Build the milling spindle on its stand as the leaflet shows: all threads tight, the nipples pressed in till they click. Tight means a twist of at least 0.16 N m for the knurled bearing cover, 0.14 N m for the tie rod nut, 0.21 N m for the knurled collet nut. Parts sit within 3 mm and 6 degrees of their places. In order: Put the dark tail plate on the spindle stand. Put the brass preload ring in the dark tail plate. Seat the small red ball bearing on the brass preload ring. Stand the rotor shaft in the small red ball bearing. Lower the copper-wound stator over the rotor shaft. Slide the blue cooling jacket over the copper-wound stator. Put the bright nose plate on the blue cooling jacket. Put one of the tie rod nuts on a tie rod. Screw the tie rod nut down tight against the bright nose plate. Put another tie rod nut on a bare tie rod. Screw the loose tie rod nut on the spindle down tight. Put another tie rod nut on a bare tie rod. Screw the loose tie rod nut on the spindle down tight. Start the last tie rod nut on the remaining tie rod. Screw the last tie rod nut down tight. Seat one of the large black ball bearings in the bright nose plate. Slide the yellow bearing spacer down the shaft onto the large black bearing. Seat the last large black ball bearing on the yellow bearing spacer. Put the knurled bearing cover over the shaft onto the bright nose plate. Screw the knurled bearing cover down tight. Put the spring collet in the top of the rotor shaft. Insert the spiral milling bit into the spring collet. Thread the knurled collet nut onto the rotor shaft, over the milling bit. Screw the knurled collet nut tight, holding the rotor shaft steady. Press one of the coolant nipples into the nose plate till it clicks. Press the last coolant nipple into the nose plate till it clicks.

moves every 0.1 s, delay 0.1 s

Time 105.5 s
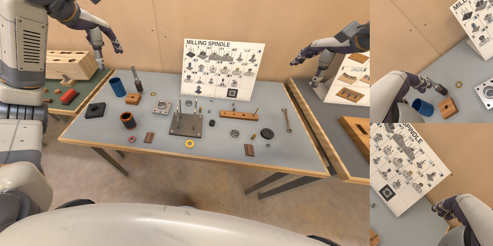C552 R606563353505600508489492599096t515488623i521606624m504606625r487607622l472604602e635567267 L442553359500600500488500401096t515512623i523394624m506394625r490460566l479461560e395568307

R502504491494505504500
R502502495496503502500
hold
R500500500499500500500
hold
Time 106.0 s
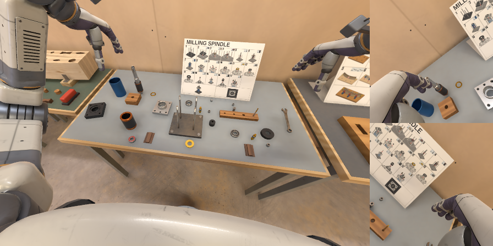C552 R606564350500600500495500600096t515488623i521606624m504606625r487607622l472604602e636566267 L442553359500600500488500401096t515512623i523394624m506394625r490460566l479461560e395568307

hold
L496500500500497499500t500498500i500503501m500501500
L492501500500494498500t500493502i500506502m500504501r500500499l500500499e491496493
L485505500500490497500t500495501i500503501m500504500e482494485
L480509500500486496500t500500501i501500500m500502500r499500500l501500500e478494480
